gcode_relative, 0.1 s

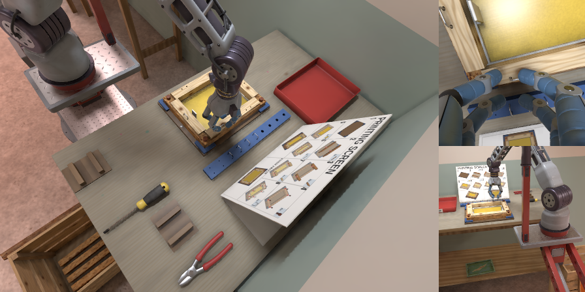R 797 272 914, 0 0 -100, 22 98 0, 19, tips 18 -19 146, 18 16 146, -18 16 146, -18 -16 146. Base. Camera 1036 -15 1505, -27 35 -90, 65 75 10

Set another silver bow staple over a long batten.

G91 G1 X3.6 Y-1.8 Z-0.1 A0.0 B0.0 C-3.4 S33.3
